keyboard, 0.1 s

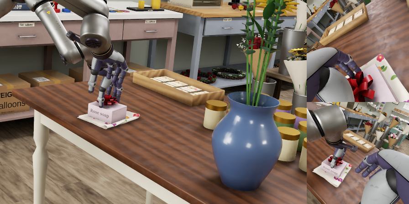R -117 418 1523, -14 95 28, 51 -17 84, 89, tips 16 -2 137, 27 104 138, 6 105 138, -17 105 134. L -108 556 1780, 1 100 1, -49 1 -87, 73, tips 16 -6 137, 26 -95 138, 5 -97 138, -15 -91 134. Camera 626, 3 29 96, 100 -10 0

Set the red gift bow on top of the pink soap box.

L> thumb 0 2 0 index 0 -3 0 middle 0 -2 0 ring 0 -3 0
